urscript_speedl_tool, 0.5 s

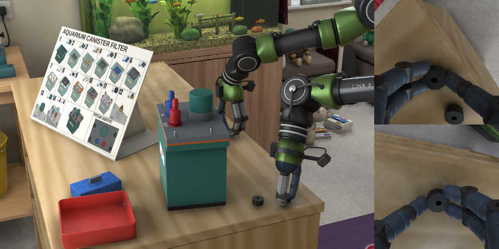R 113 653 1446, 3 99 -12, 59 -11 -80, 16, tips 0 -17 145, 12 16 146, -12 16 145. L 210 654 1078, 0 99 13, -39 12 -91, 15, tips 0 17 144, 12 -16 145, -12 -15 145. Base. Camera 672, -1 40 92, 100 2 0

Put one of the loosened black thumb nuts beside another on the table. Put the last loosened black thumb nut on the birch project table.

speedl(in_tool([0.000, 0.000, 0.000, 0.00, 0.00, 0.00]), a=5) # right
rq_move(150) # right
set_thumb([0.000, -0.048, 0.000]) # right
set_index([0.000, 0.043, 0.000]) # right
set_middle([0.000, 0.043, 0.002]) # right
speedl(in_tool([0.000, 0.000, 0.000, 0.00, 0.00, 0.00]), a=5) # left
rq_move(175) # left
set_thumb([0.000, 0.028, 0.002]) # left
set_index([0.000, -0.025, 0.003]) # left
set_middle([0.000, -0.025, 0.003]) # left
set_base([0.000, 0.000, 0.000])
